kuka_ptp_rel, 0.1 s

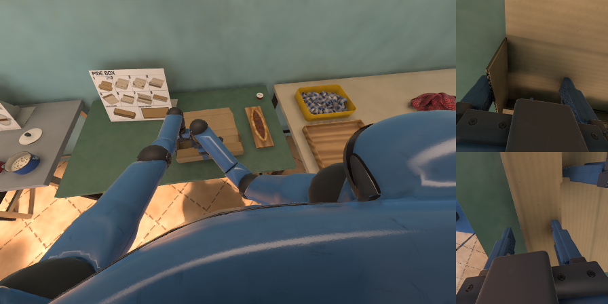R joints -24 19 89 0 -107 -57, 507 -24 64, 2 0 -100, 99 -16 2, 59. L joints -14 50 25 0 -92 4, 597 84 19, -27 8 -96, -18 -98 -3, 94. Torso joints 692. Base. Camera 90 -20 799, 45 -15 -88, -31 -95 0

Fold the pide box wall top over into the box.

R: PTP_REL {A1 -0.01, A2 -0.02, A3 -0.63, A4 0.03, A5 0.60, A6 0.01}
R: GRIP(61.5)
L: PTP_REL {A1 0.02, A2 1.08, A3 -2.33, A4 0.01, A5 1.19, A6 -0.01}
L: GRIP(94.0)
